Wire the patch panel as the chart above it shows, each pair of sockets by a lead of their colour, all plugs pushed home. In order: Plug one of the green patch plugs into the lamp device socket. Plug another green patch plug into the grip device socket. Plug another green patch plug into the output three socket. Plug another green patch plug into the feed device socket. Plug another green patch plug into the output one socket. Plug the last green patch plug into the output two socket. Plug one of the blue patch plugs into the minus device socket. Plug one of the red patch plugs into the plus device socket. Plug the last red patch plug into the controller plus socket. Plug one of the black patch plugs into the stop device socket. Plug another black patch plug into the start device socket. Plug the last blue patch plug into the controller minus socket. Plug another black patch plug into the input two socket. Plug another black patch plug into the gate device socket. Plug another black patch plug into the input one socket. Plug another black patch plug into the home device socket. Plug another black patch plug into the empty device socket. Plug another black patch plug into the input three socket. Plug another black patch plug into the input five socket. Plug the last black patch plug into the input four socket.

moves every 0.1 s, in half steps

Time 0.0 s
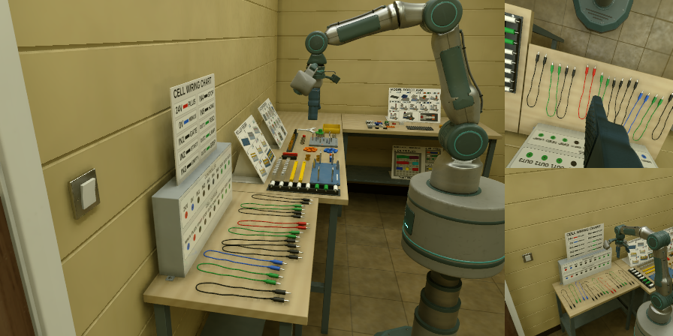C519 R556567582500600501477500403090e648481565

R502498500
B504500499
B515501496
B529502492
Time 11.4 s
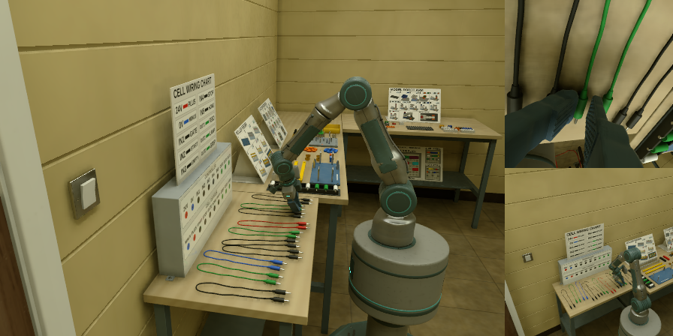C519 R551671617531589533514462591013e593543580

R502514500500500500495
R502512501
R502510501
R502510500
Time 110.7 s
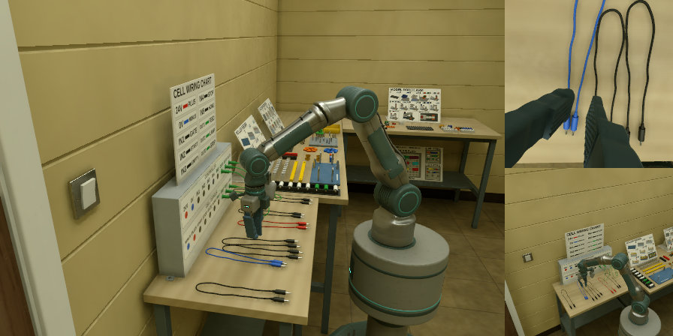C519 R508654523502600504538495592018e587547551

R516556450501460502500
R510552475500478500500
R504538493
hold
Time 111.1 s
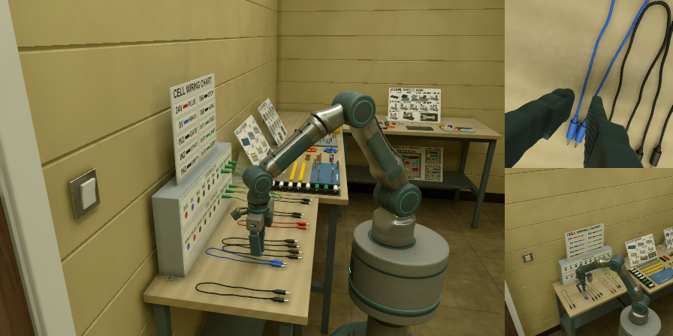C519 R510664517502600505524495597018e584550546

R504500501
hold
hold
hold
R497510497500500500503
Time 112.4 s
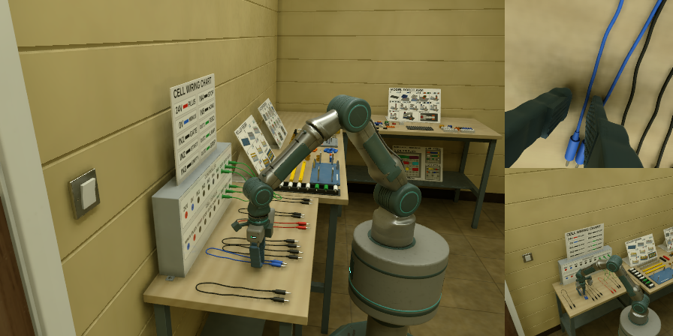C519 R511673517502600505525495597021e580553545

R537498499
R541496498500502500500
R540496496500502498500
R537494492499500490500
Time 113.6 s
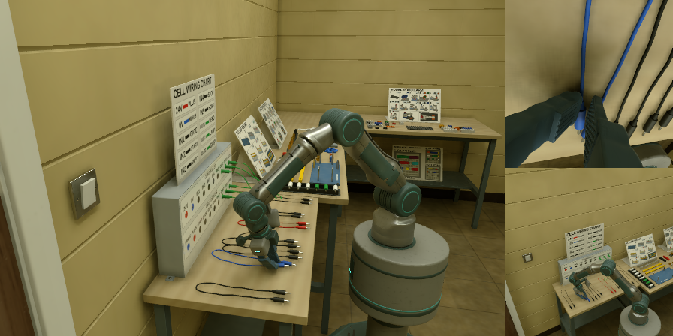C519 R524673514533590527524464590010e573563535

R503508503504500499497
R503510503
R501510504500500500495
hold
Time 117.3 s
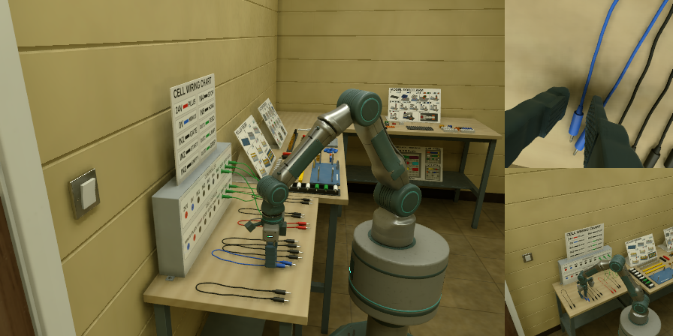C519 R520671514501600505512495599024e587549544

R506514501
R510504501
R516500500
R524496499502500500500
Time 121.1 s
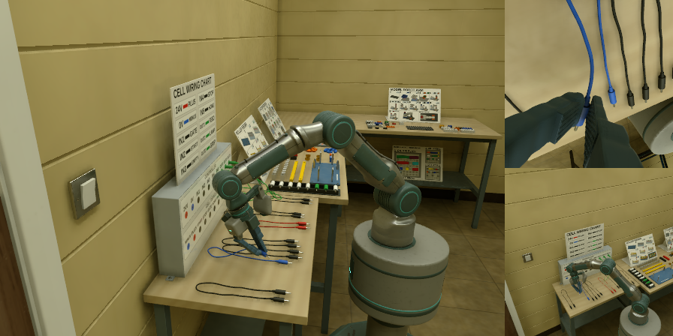C519 R511658507541591503571467562007e568565540

R465490490496568505500
R468492491497568505500
R468492494498568506500
R469490494498568506500
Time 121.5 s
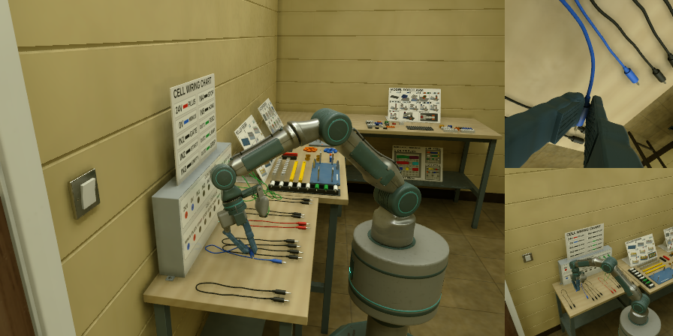C519 R504656505533593482593470519007e567564546

R467492494499568506500
R468492492500568506500
R465492494500568504500
R464492497501570504500
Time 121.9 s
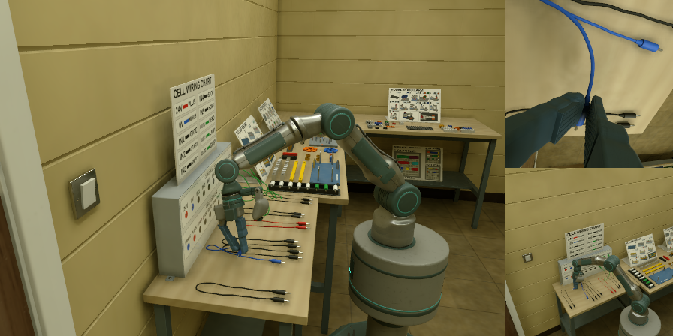C519 R496655504518594469592473471007e570560549

R464492497500570506500
R466492496501568506500
R465492496504568505500
R463494496504568504500
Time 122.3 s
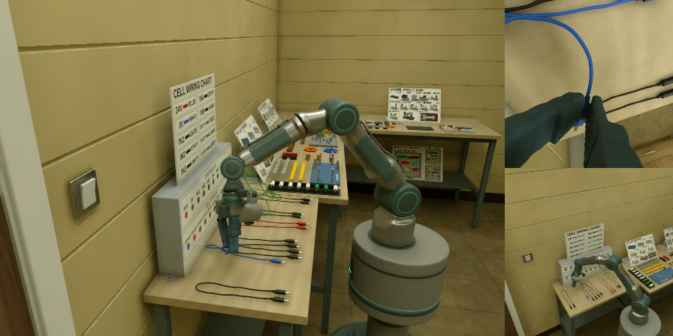C519 R487654503498594467566477429007e573557550

R464492496505568504500
R462490497505568503495
R458490496505568504500
R454492498503568503500
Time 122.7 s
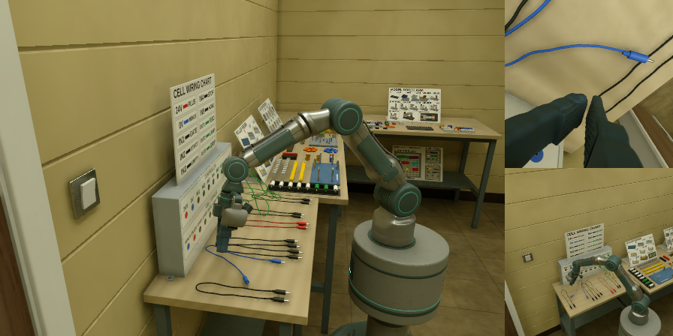C519 R478653502481595476523481405004e575556547

R448494504504564501500
R445498507504556500500
R452502508502534502500
R467500507
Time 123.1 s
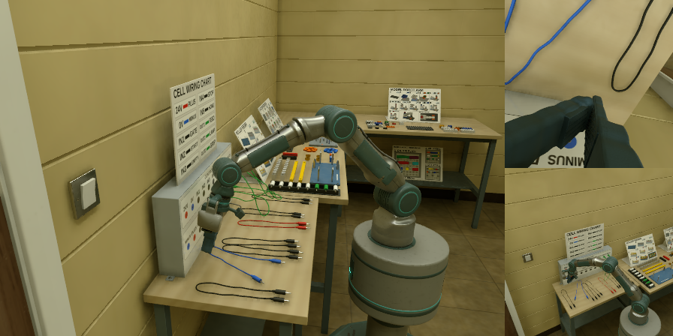C519 R467653503474596487485483403000e569562544

R483498507500502502500
hold
hold
hold
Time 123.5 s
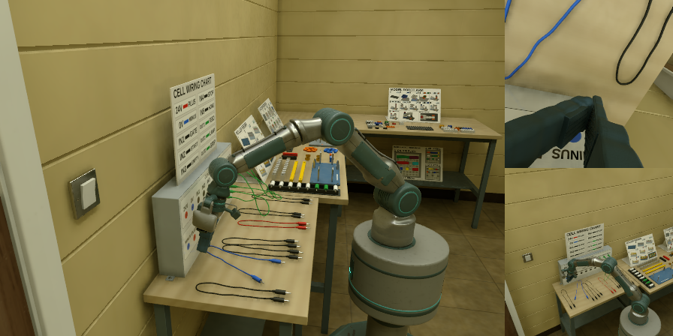C519 R465654504473596488484483403000e568563544

R525500493498484500519
R546504484496466501500
R550502484496450501500
R545502486496438498500
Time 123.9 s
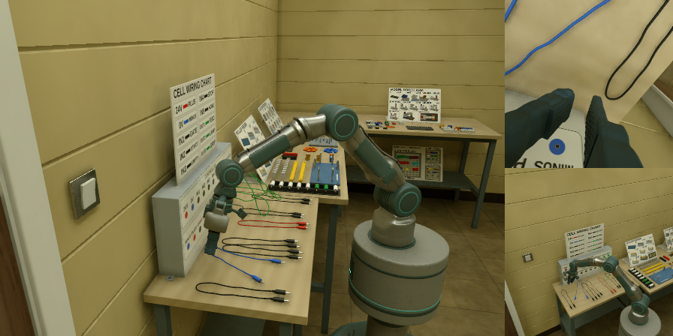C519 R472655501476595481506481402019e571560545

R540500487494432498500
R538500485492430497500
R537498487493430496500
R534498490495430496500
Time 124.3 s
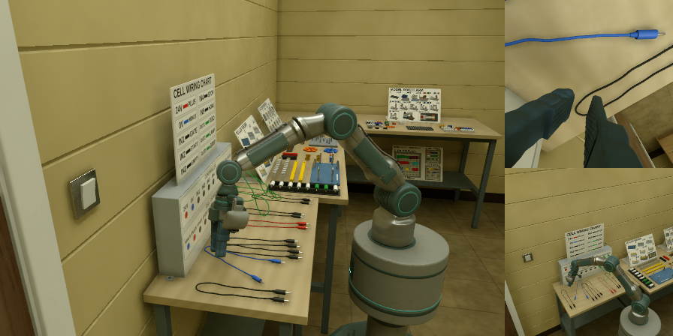C519 R479655498491594468553477418019e570560547

R534498492496430495500
R533498492496430495500
R532500492496432493500
R534500491495432494500
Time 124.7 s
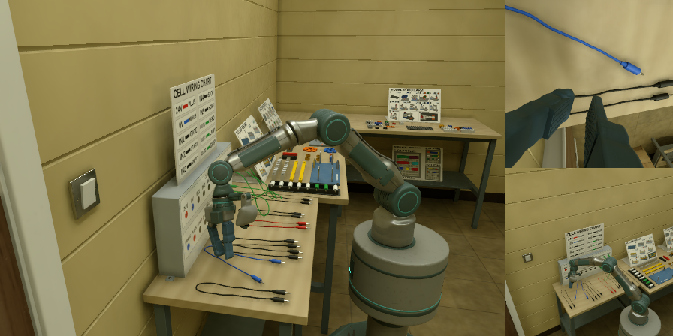C519 R486655496512593466585473456019e565566546

R535500492497430495500
R535498495499430494500
R534496496500432494500
R534498496501432494500
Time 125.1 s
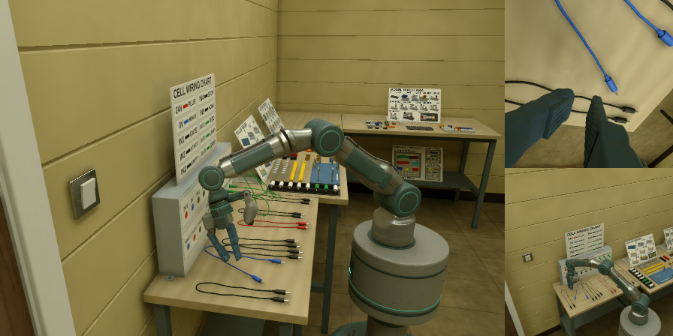C519 R493656494531592476595469504019e560573541

R536498497502432494500
R536502497503432494500
R540504496503430495500
R542512496504434495500
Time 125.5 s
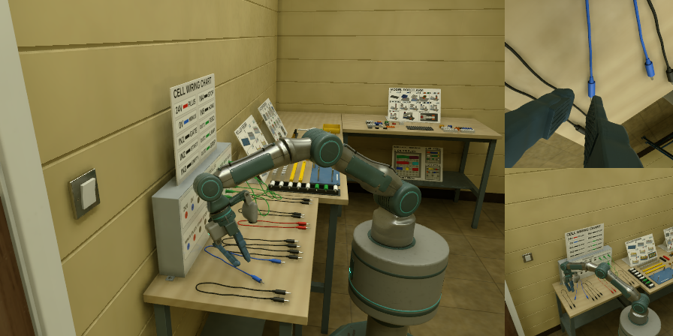C519 R501656493542591497579465550019e559579534

R536524500503454495500
R526534505502476497500
R514524505
R507506501
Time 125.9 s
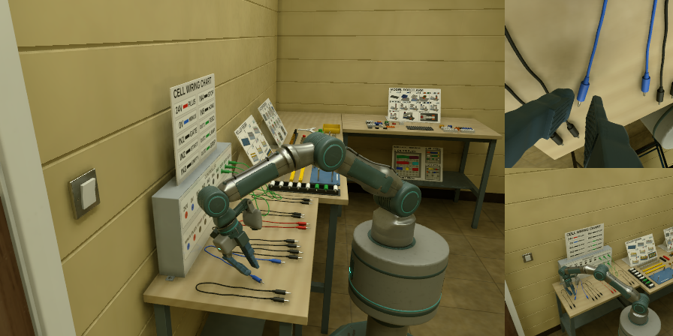C519 R506662493544589508565462566019e560580530

hold
hold
hold
hold
R509508508
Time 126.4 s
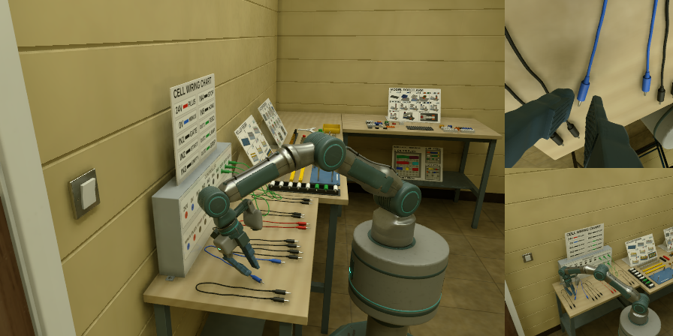C519 R507663493544590508566462565019e560580530

R514520514500498500500
R513526516
R510526510
R506524505
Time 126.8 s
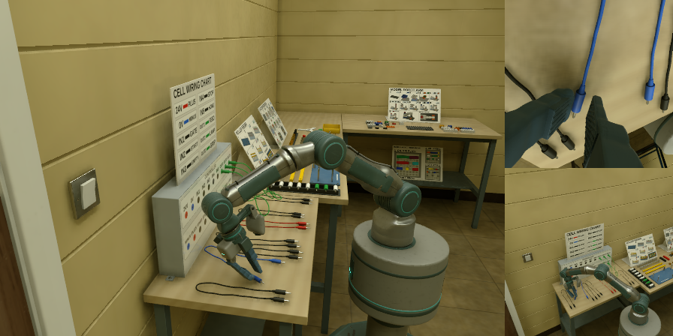C519 R509669496544589508565462566019e560579531

R503520503499500502495
R502516501
R503512503500500500492
R504510501
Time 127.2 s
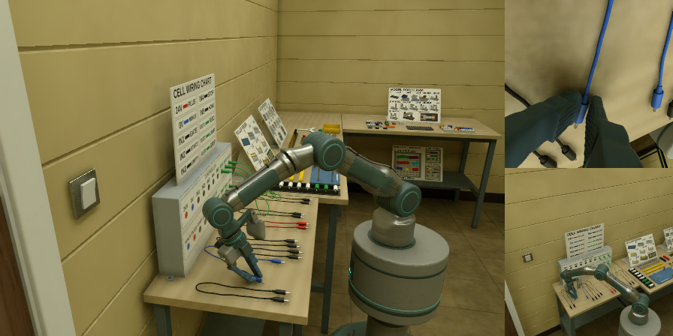C519 R509673496544590508565462566011e560580530

R502508501
hold
R502508501500500500497
hold
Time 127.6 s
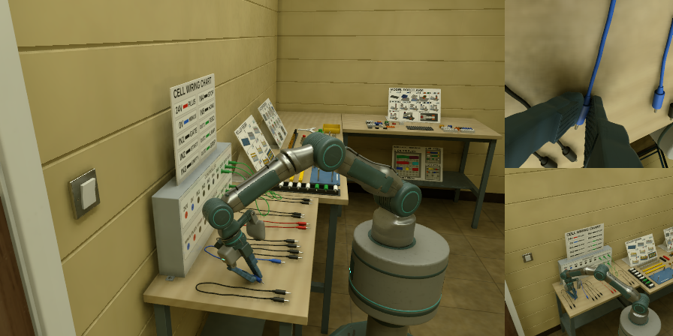C519 R509673496544590508565462566008e559580530

R504510501
R504508501
hold
R504506501
R503504503
R503492500
R501476498
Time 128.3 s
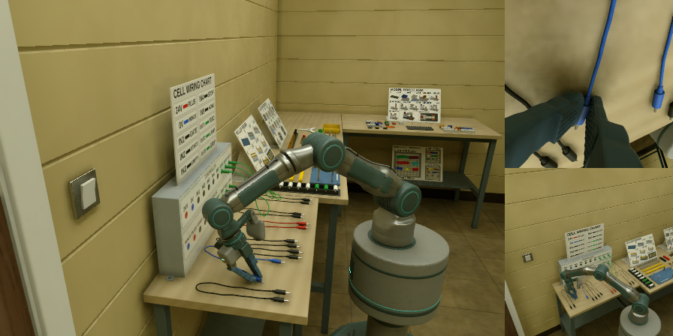C519 R509672495544589509565462566008e559580530

R498456496
R497450495
R498468496
R500488500
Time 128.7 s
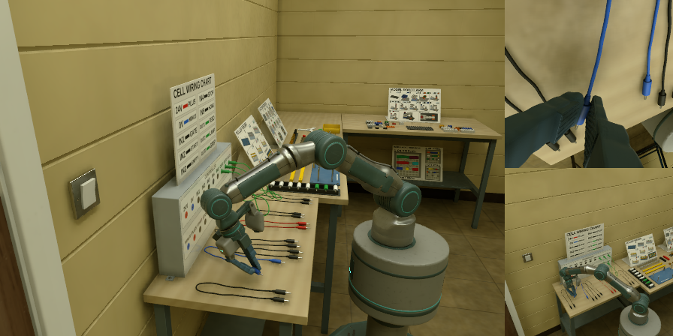C519 R508665494544590508565462566008e560578530

hold
hold
R489482504499514502500
R475466508499530502500
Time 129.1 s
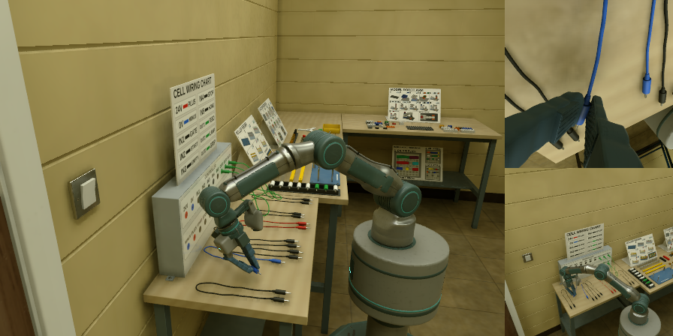C519 R506663495544590505570463561008e560579531

R468466508498548503500
R471478504497560505500
R471484503497564505500
R473484504498564506500
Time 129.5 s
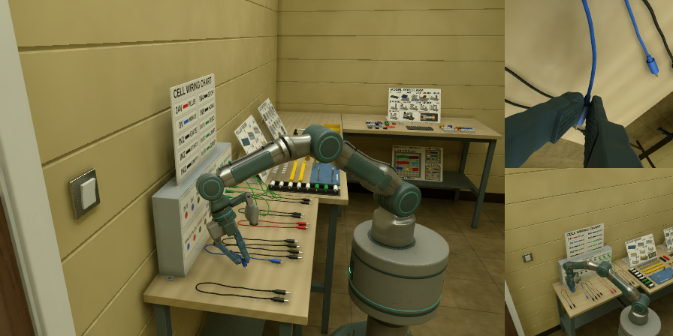C519 R498658496539591486590466527008e559576538

R472488503498566506500
R473488502499566508500
R472490506500564508500
R473488507501564506500
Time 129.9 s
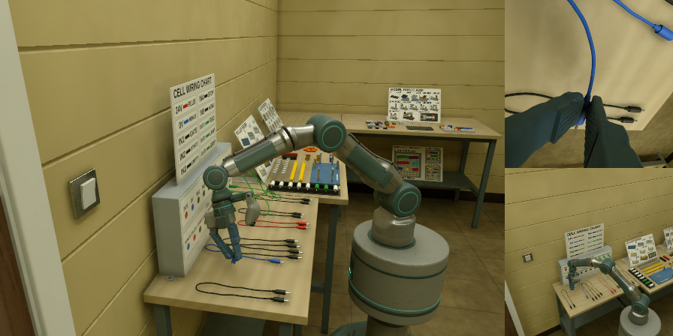C519 R492657496523593470594470481008e563569544

R471488508501566506500
R472488506502566506500
R474488506503564505500
R477490508502564506500
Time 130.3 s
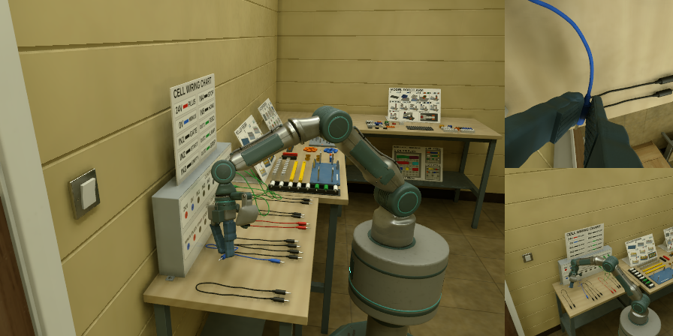C519 R485655498504594465574474438008e568563547

R475490511504564507500
R473490511506566505500
R471490509505566504500
R470492508505564503500
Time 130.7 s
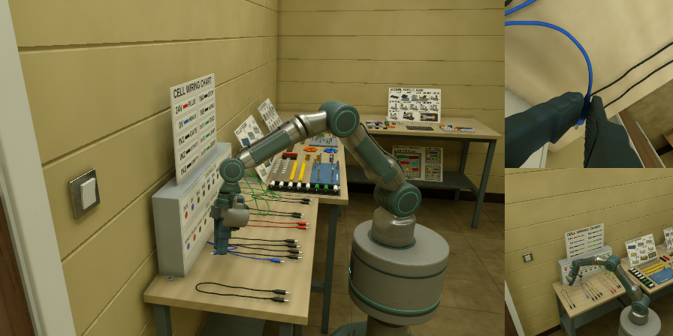C519 R479654500485595471537478410008e573558548

R467490512506564502500
R465490513506564502500
R462494512506560501500
R457498512504552502500
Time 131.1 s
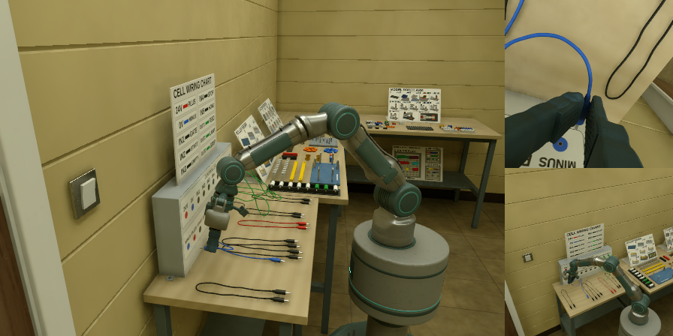C519 R471653503475596484494482402008e572559545

R459502513502532502500
R467502509
R483500505
R496496503
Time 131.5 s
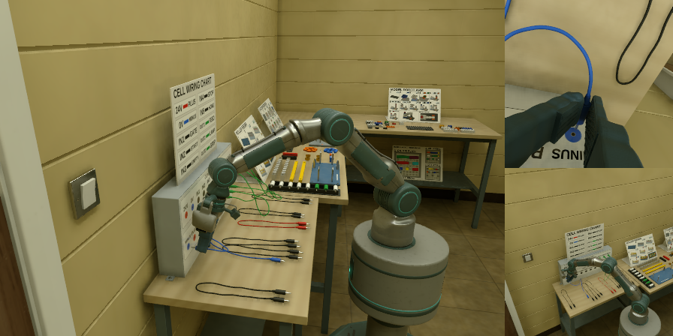C519 R464654504473596487485483403008e568564544

hold
hold
hold
hold
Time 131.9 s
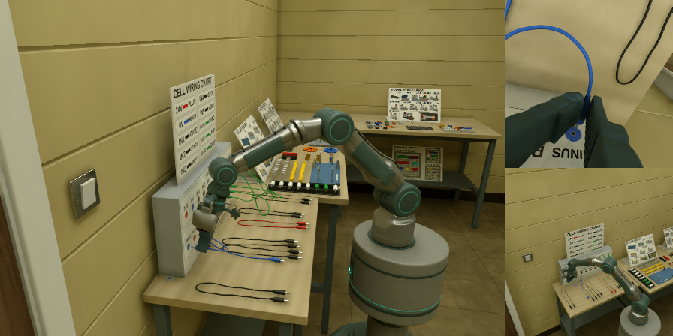C519 R464653504473595487485483403008e568563544

R499496504
R495496505
R493498506
R493498504
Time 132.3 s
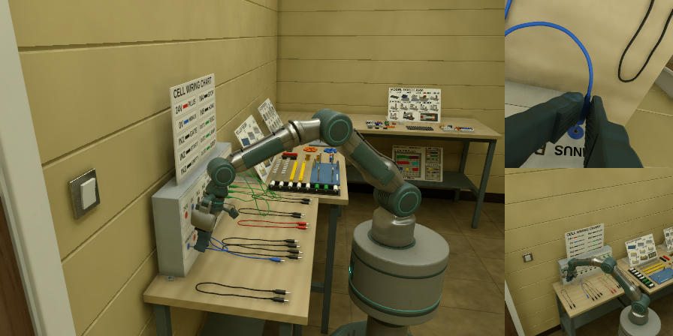C519 R463654505473596487485483403008e567564544

R490498502500500502500
R490496502
R494496501
hold
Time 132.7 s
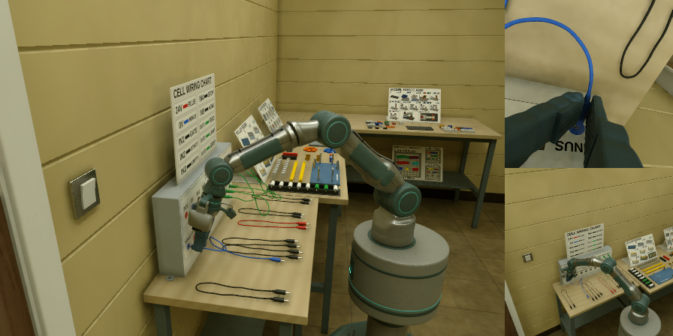C519 R461654505473595488485483403008e566566544

hold
hold
R493498504
R483498507
R479498506
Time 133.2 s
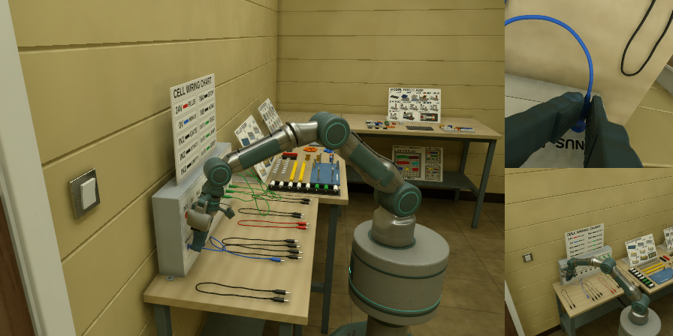C519 R460654505473595488485483403008e564567544

R483498506
hold
hold
R498498502
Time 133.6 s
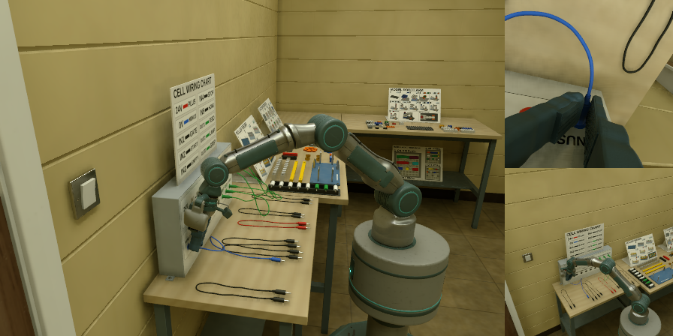C519 R458654505473596488485483403008e563569544

R501496504
R503496504
hold
hold
hold
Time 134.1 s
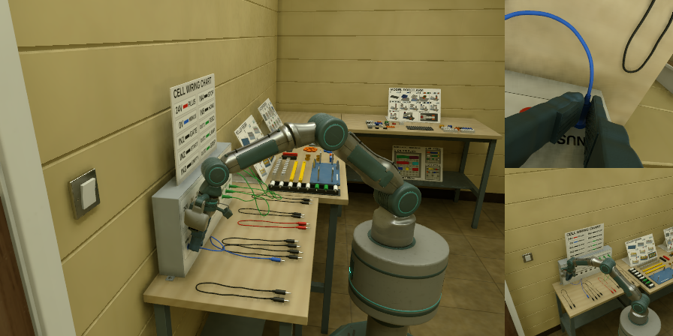C519 R458654506473595487485483403008e564568544

R501496504500500500509
hold
hold
hold
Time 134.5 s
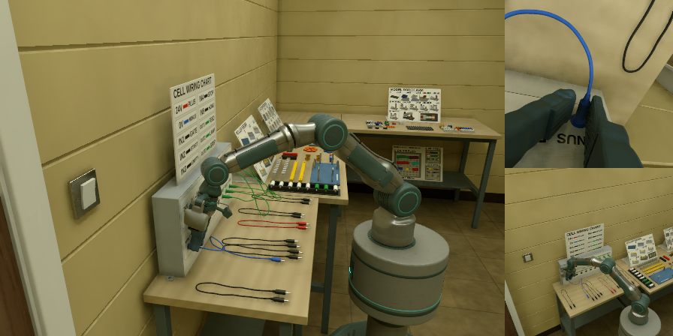C519 R458653506473595487485483403017e563568544

R511488504500498502500
R525468503500492500500
R547458513500478500500
R570462530498460500500
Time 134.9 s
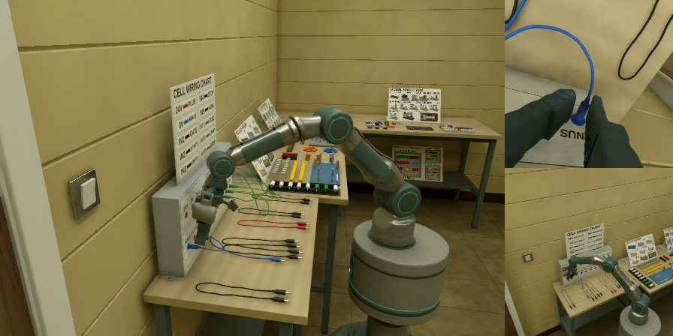C519 R465648507474595484497483402017e568563546

R582478542496444500505
R582490547494436498500
R575500548496434496500
R569502544497434495500
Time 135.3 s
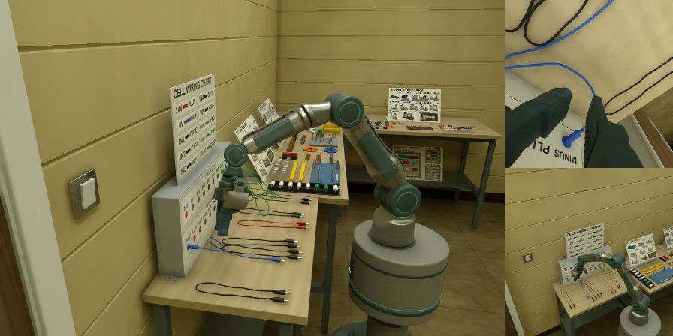C519 R481647517485595472541480411022e578553555

R564504542497434497497
R563504545495434496500
R561506545497434493500
R559504542498434493500
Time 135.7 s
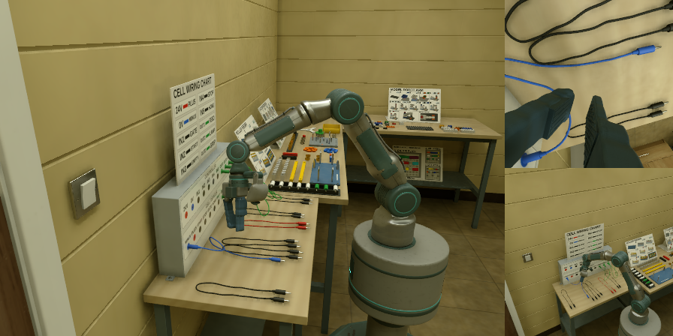C519 R494648526503594466577476441019e579551560

R559504540499432496500
R560504542499432496500
R560504543499434494500
R559504544499434494500
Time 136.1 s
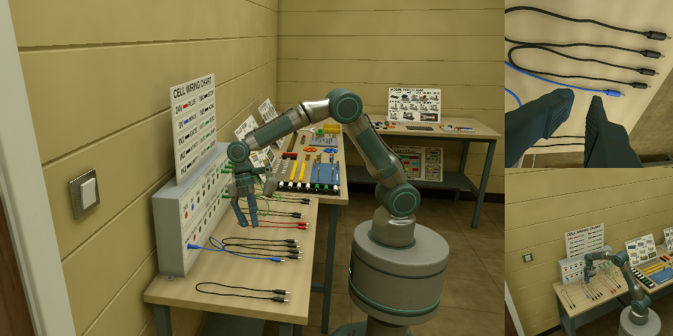C519 R506649534521593470595473485019e579551563

R556506546502434493500
R557504545503434493500
R556504545502434494500
R557504548502434494500
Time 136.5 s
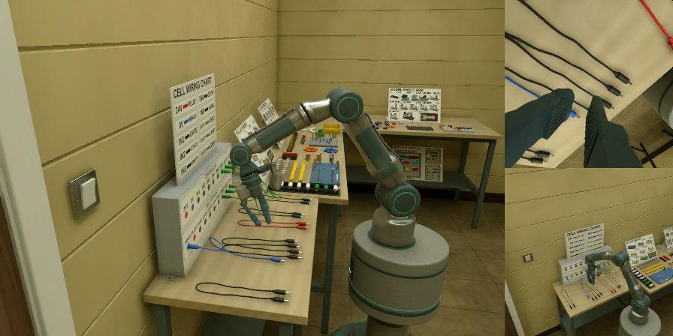C519 R518651543536592485590470531019e580550563

R556506549503432494500
R556508549506432495500
R558508551506434496500
R561508554505434496500
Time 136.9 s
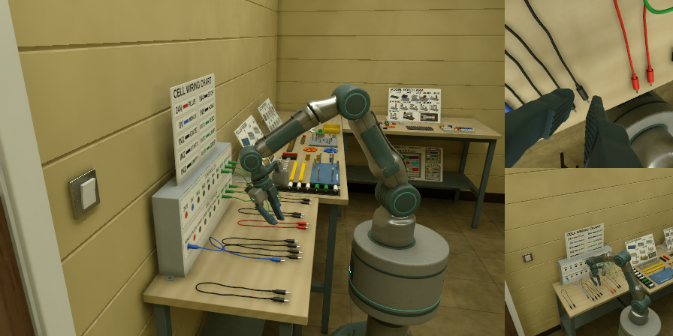C519 R530653554540591506564467569019e585547562

R565510559505434497500
R569512564506434497500
R569516563504438499500
R564520560504446500500
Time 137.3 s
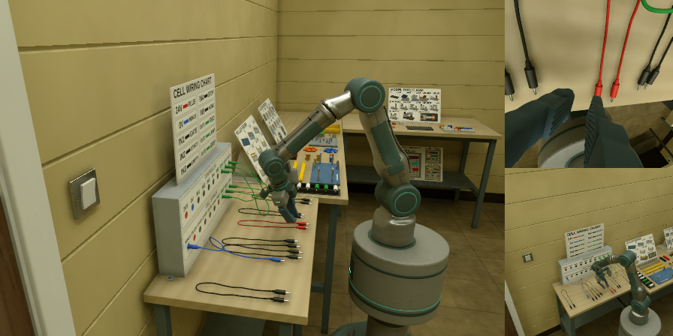C519 R545657567534590527526464589019e596542562

R549524550504462500500
R531532536503480501500
R514528521
R506514509502498500500
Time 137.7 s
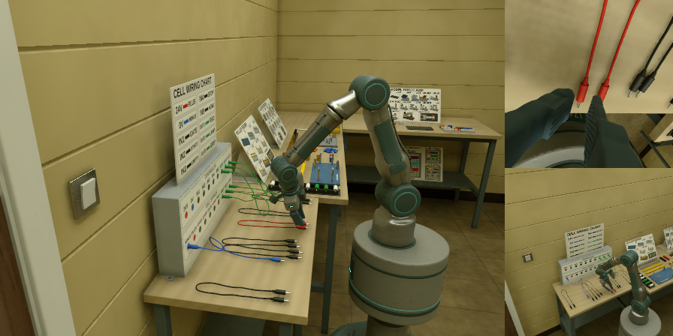C519 R550663574530590532514463592019e600540563

hold
hold
hold
R504508509
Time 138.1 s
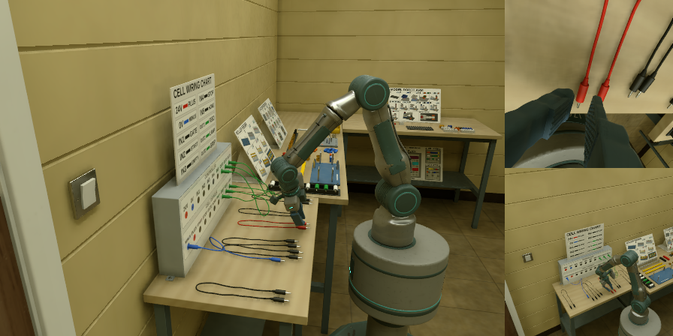C519 R550663574530590533513462592019e599540563

R506520515500502500500
R506526515
R503526512
R504524507
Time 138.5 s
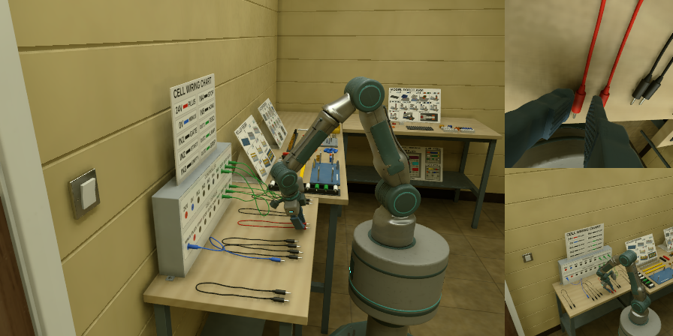C519 R551669577531589533514462591019e596541564

R505520503498500501495
R504516501
R504512499501500502492
R502508499
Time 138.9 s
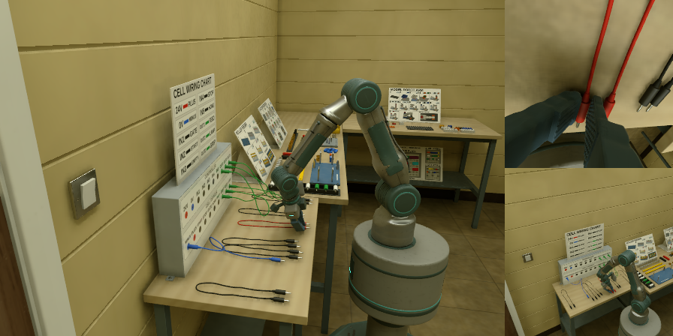C519 R551673577530590532514462591010e593542564

R502506499
R502508501
R502508501500500500497
R502510501
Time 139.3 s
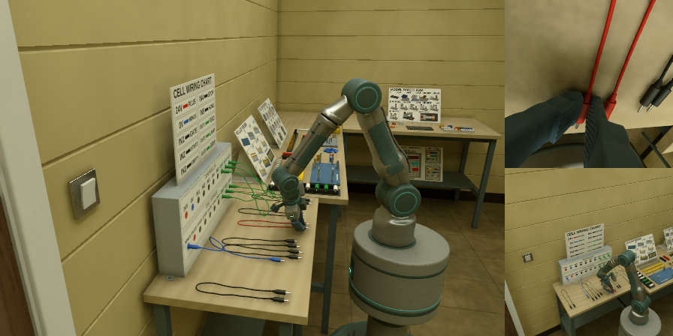C519 R551673577530590533515462591009e593543563

R502510501499500498495
hold
R502508501
hold
R502504501
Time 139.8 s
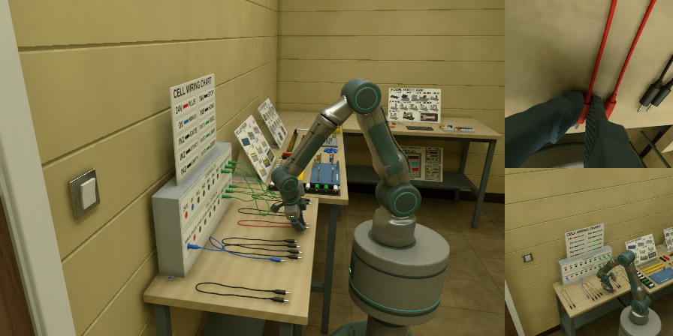C519 R551673577530589533514462591008e593543563

R502492499
R501478498
R500460494
R500454492
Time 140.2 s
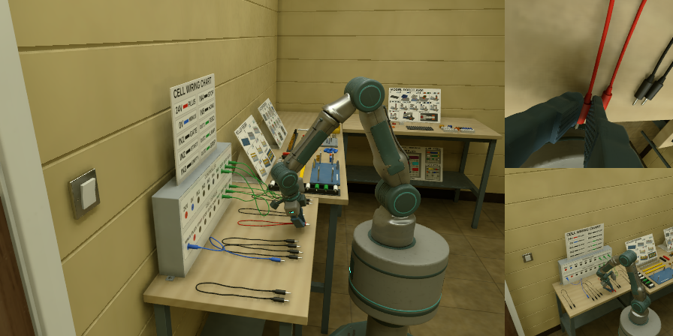C519 R551667576530590532514462591008e596541563

R501470496
hold
hold
R502498501
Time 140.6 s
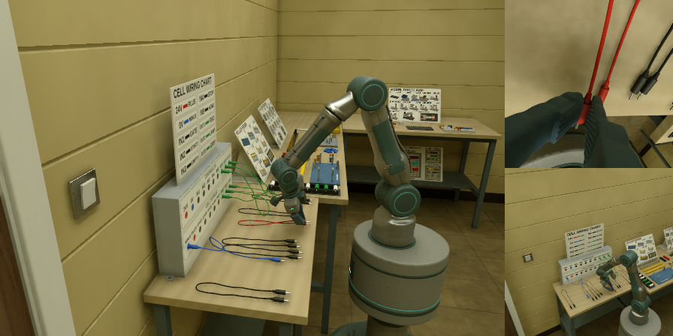C519 R551665575531590532514462591008e598540564

R499494498
R486476485498510501500
R470460471498524501500
R454464457498542501500
